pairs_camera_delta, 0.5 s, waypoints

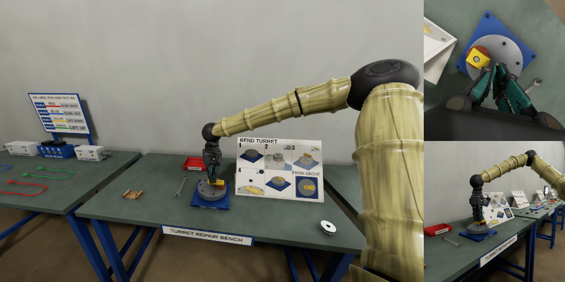R 0 178 692, 0 93 38, -98 8 -19, 6. Base. Camera 532, 0 -93 -37

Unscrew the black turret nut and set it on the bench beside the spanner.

position x=+1 y=-2 z=-2 rotation rx=+0.0 ry=-58.2 rz=-23.5 grip=-6 | base forward=+0 left=+0 turn_left=+0.0
